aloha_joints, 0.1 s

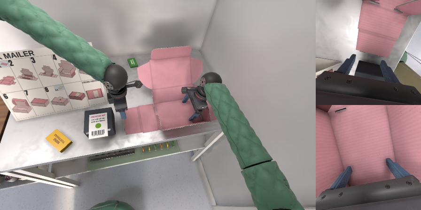R joints 49 18 -64 74 65 -88 -91, 801 7 17, -19 17 -97, 67 75 0, 100. L joints 84 52 -120 121 66 -63 36, 571 237 88, 0 0 -100, -65 -76 0, 72. Torso joints 911. Base. Camera 348 -74 689, 47 28 -84, 58 -81 6
[1.458, 0.912, -2.097, 2.116, 1.147, -1.099, 0.624, 0.65, 0.852, 0.317, -1.125, 1.293, 1.127, -1.531, -1.592, 0.91, 0.911, 0.000, 0.000, 0.000]

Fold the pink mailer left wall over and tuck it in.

[1.416, 0.928, -2.112, 2.109, 1.095, -1.073, 0.629, 0.65, 0.847, 0.312, -1.128, 1.281, 1.126, -1.524, -1.600, 0.91, 0.910, 0.000, 0.000, 0.000]
